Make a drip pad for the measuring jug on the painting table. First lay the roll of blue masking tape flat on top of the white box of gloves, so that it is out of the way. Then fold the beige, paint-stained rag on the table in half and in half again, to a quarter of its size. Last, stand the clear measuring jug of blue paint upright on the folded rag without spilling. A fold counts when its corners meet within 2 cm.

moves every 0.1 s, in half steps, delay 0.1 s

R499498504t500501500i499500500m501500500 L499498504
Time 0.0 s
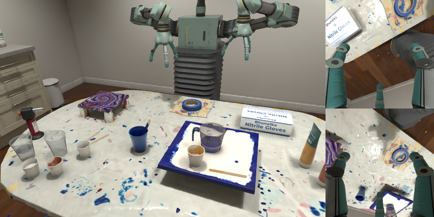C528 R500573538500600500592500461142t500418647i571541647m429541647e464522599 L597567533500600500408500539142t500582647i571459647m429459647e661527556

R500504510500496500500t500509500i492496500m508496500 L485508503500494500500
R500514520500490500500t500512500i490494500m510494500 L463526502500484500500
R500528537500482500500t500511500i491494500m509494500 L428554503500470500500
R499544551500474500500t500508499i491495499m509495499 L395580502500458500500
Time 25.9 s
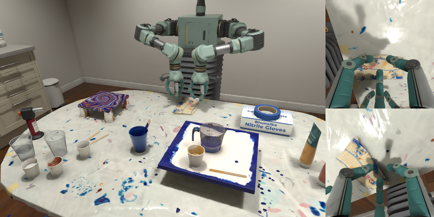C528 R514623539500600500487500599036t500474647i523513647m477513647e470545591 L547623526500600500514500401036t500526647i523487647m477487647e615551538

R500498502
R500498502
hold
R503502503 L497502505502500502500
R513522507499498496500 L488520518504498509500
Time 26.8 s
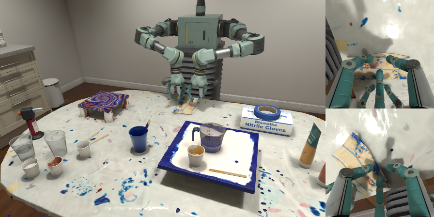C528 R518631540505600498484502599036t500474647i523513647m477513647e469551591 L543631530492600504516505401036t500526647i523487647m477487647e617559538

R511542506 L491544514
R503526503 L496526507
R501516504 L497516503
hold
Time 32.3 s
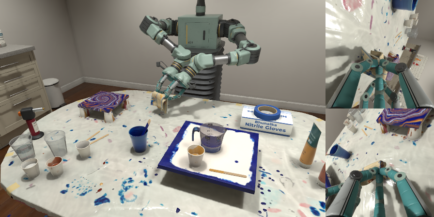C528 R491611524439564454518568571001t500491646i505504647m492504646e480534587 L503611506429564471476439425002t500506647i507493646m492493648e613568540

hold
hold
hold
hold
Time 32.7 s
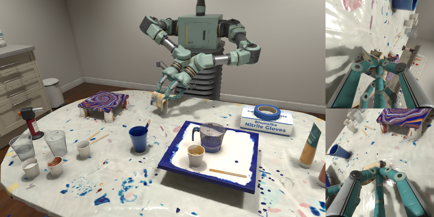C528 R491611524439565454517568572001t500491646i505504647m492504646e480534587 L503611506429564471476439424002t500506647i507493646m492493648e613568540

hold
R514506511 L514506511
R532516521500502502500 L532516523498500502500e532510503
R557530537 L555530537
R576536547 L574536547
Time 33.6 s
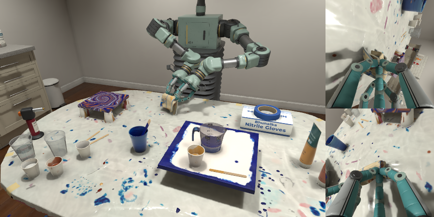C528 R508620534438564454517568571001t500491646i505504647m492504646e493539583 L520620516429563470477438425002t500506647i507493646m492493648e631575543

R586552556 L586550556
R586554556 L584554555e581528534
R586552556503500497500 L586552556503500497500e577518533
R586548556506500493500 L587550554504500493500
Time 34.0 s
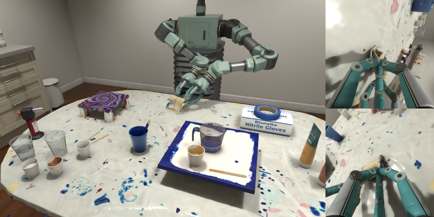C528 R521628542438564454517568571001t500491646i505504647m492504646e504546580 L533628524429564470477438425002t500506647i507493646m492493648e644580549

R575540549506500489500 L576538547506500491500
R561530540507500487500 L561530540506502489500
R547522531507500487500 L545522530506502489500
R534516524506500489500 L534518524506500489500
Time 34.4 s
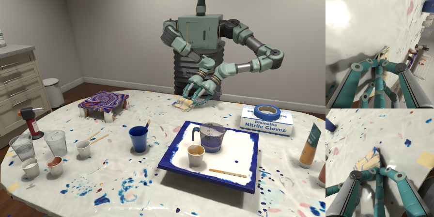C528 R532634549442569457521564574001t500491646i505504647m492504646e510551580 L543634531432568472473442423002t500506647i507493646m492493648e652580553

L521510515504500491500
hold
R505500505
hold
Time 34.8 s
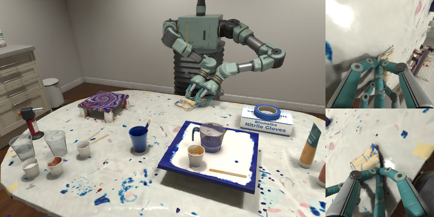C528 R534636551444572458523562575001t500491646i505504647m492504646e510552580 L546636532434571474471444422002t500506647i507493646m492493648e653579553

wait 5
L498498502
hold
hold
hold
Lm514510489
Lm493498500
hold
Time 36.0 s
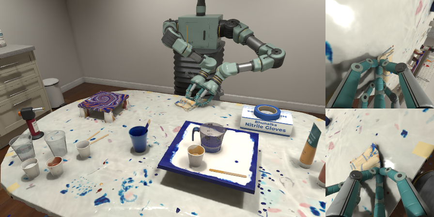C528 R535636551444572458523562575001t500491646i505505647m492504646e511553580 L546636532435571474471445422002t500505646i506492646m491492648e653579553

L499498504m492499500
Lm493498499
Lm493497499
hold
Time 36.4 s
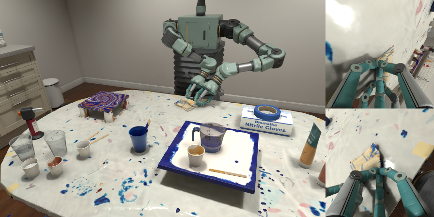C528 R535636551444572458523562575001t500491646i505505647m492504646e511553580 L546636532435571474471445422007t500502645i504489645m482489647e653579553

hold
hold
hold
L501498504
L505498507
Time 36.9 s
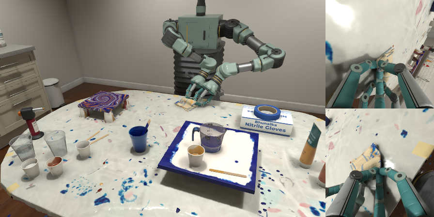C528 R535636551444572458523562575001t500491646i505505647m492504646e511553580 L546636532435571474471445422010t500502645i504489645m479488647e653579553

L510498510
L512496511
L512496511
L510496510
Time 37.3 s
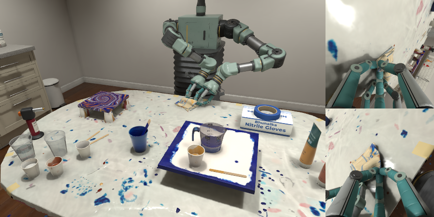C528 R535636551444572458523562575001t500491646i505505647m492504646e511553580 L548636534435571474471445422010t500502645i504489645m479488647e654579554

hold
hold
L502498502
hold
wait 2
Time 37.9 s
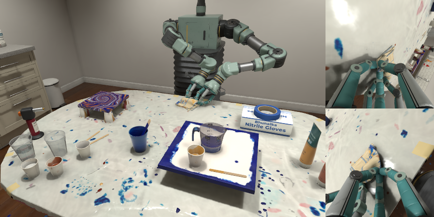C528 R535636551444572458523562575001t500491646i505505647m492504646e511553580 L549636534435571474471445422010t500502645i504489645m479488647e655579554

L503496507
L506496510
L509496514
L511498515
L513498517
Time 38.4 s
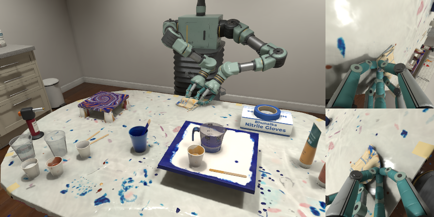C528 R535636551444572458523562575001t500491646i505505647m492504646e511553580 L550636535435571474471445422010t500502645i504489645m479488647e657579555

L511498515
hold
L503496507
hold
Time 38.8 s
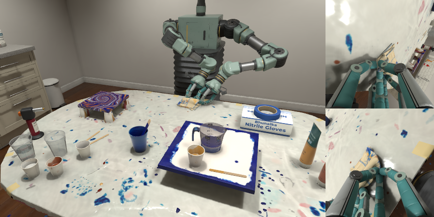C528 R535636551444572458523562575001t500491646i505505647m492504646e511553580 L551636537435571474471445422010t500502645i504489645m479488647e658579556

hold
hold
Rt500520487i476484478m525487480 L501496504t500514501i513503501m504503500
R501496504t500506494i491493490m510495491 L501494504t500530500i524498501m499499499
R503494505t500490499i510504498m492505499 L505492505t500532500i527497501
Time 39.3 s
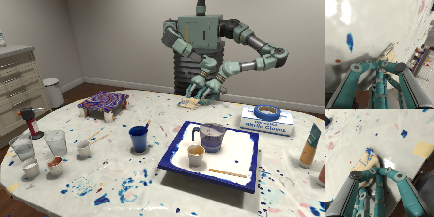C528 R535636551444572458523562575002t500490646i506504646m492504646e511553580 L552636537435571474471445422018t500514645i511492645m480489647e658579556

R507490508500500498500t500484501i517508500m486509501 L507490508500500498500t500519500i519494501m497498500
R510486510504500493500t500482502i518510502m484511503 L515490507506500491500t500501501i513493502
R512480513510500484500t500490501i512507502m489507502 L519486508512500484500t500494501i510494502
R507474516519500467500t500497500i504503501m495503501 L521478505519498467500t500494501i507494502e475440466
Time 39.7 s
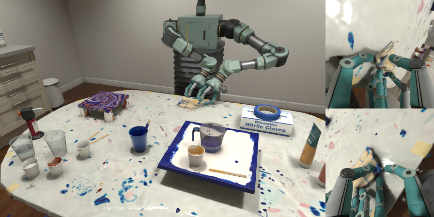C528 R536635552446574459525560576036t500473647i522513646m478512646e510552580 L553634538437573475469447421040t500529646i527489645m477487647e659577556

R501466515527500453500t500501500m498502500 L518468502529498453500
R491460512536502436500m501500500 L511460496536500436500i500496501
R482456508543500423500m501500500 L502456492545500426500i493500500
R471458500547500418500 L495458487548502420500i492502500
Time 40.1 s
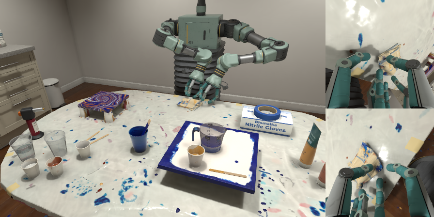C528 R536630554469592474539537585037t500474647i523513647m477513647e490552583 L556631537459591489459471414041t500526647i530484647m477487647e649565547

R466462495542500421500 L487460485547500424500i493503500
R473472494529500443500 L486468489535500444500
R484482497515500467500
L498488502507500485500
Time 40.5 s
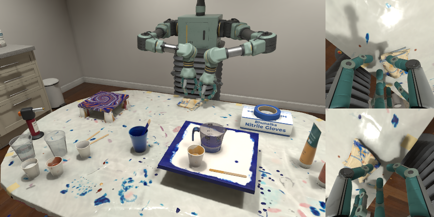C528 R533626554502600493546505589036t500474647i523513647m478513647e470558590 L555626536491599509455504411036t500526647i523487647m477487647e629554540

hold
hold
hold
hold
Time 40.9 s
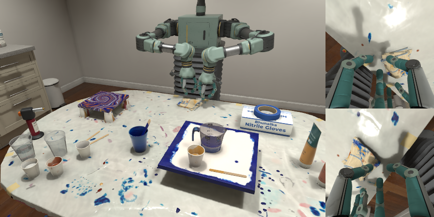C528 R533626554504600494546504589036t500474647i523513647m478513647e470558591 L556626536493599510455506411036t500526647i523487647m477487647e628553539

hold
R497500503
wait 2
R482478506 L501488496496500501500t500508500i507496500m493496500
R464452513 L502478490491498502500t500516500i514492500m486492500
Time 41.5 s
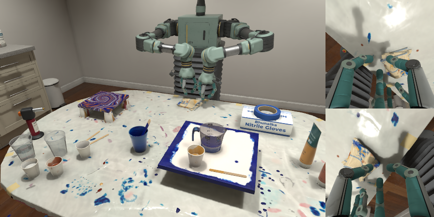C528 R533626554504600494546504589036t500474647i523513647m478513647e469558591 L556626536493599510455506411037t500526647i523487647m477487647e628553539

R441416518 L506462481485494503500t500523500i520488500m480488500
R423390524 L509452475479492504500t500526500i523486500m477487500
R412374528 L513446470476490505500t500526500i524486500m476486500
R406366529 L514444466474490505500i517490499
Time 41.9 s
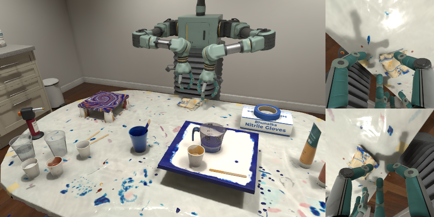C528 R524614556504600493546504589036t500474647i523513647m478513647e460548596 L557621532492600502457499410089t500554647i545474647m455474648e631549540

R405364531502500500500 L514444466474490505500m491495499
R405364531 L514442466472490504500
R403364530 L514442466472490504500
R403364530 L513442468474492505500
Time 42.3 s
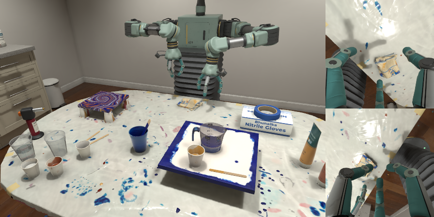C528 R510594560504600494546504589036t500474647i523513647m478513647e450534606 L559613526490599488462485409117t500567647i558467647m443467647e635544541

R403364530 L514442466474490505500
R406366529 L513444468474492505500
R416376527 L511448470476492505500
R427392523 L510456473479492504500
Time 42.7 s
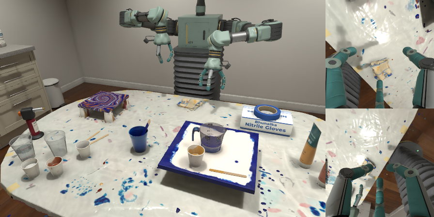C528 R495574564504600494546503589036t500474647i523513647m478513647e443522618 L561604521488596474467472410117t500567647i558466646m443467647e638540542

R443416518 L509466479483494502500
R458438515 L507474485487496501500
R475462511500500500500
hold
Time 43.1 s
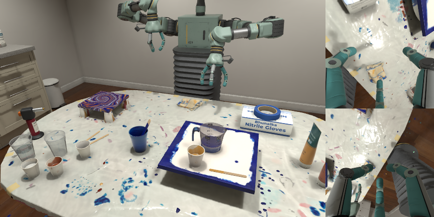C528 R486561566504600494546503589036t500474647i523513647m478513647e441515624 L562599517488593466470464412117t500567647i558466646m443467647e639538543

hold
hold
R500496502
hold
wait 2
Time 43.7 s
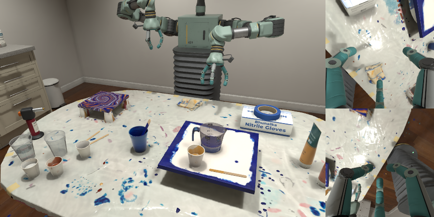C528 R485560566504600494546503589036t500474647i523513647m478513647e441515625 L562599517488593465470463412117t500567647i558466646m443467647e639537543

R502498500
R504498501 L502496502
hold
hold
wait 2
